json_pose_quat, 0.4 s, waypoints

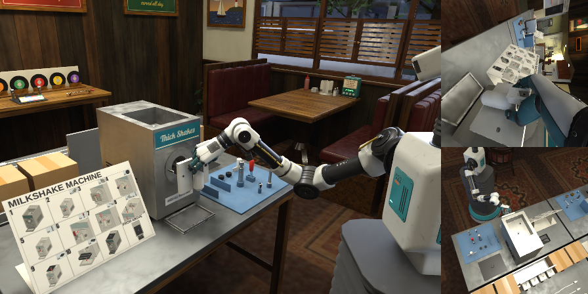R 610 -416 237, 48 -41 -77, 65 76 0, 32, tips 16 22 124, 25 70 125, 7 69 125, -10 43 56, -22 42 51. Base. Camera 490 688 759, 3 -93 -36, -100 -4 3
{"arm": {"position": [0.610, -0.416, 0.237], "rotation": [0.317, 0.323, 0.884, -0.118], "gripper": 0.032, "thumb": [0.016, 0.022, 0.124], "index": [0.025, 0.070, 0.125], "middle": [0.007, 0.069, 0.125], "ring": [-0.010, 0.043, 0.056], "little": [-0.022, 0.042, 0.051]}, "base": [0.000, 0.000, 0.000]}

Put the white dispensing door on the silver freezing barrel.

{"arm": {"position": [0.620, -0.423, 0.238], "rotation": [0.322, 0.320, 0.883, -0.118], "gripper": 0.017, "thumb": [0.019, 0.057, 0.112], "index": [0.022, 0.051, 0.120], "middle": [0.006, 0.052, 0.119], "ring": [-0.011, 0.042, 0.056], "little": [-0.021, 0.042, 0.051]}}
